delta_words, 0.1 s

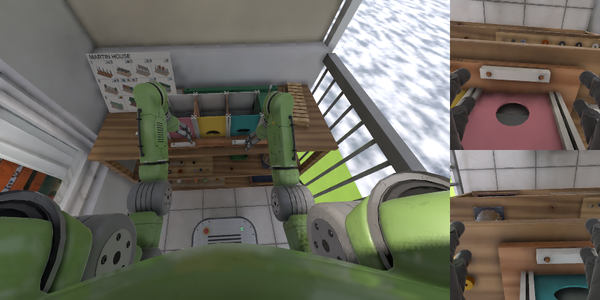R 176 604 377, 0 100 0, -100 0 -5, 126, tips 19 -74 147, 18 74 146, -18 74 146, -18 -74 147. L -229 568 393, 0 100 6, -100 1 -9, 119, tips 19 67 147, 18 -68 147, -18 -68 147, -18 67 147. Base. Camera 676, 0 86 50, 100 0 0

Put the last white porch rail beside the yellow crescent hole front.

R right 0 tipaway 0t500500500i500500500m500500501r500500500 L left 27 up 40 near 2 tipaway 7 ccw 4 close 19t500491500i500511500m500510499r500489500 B500500500
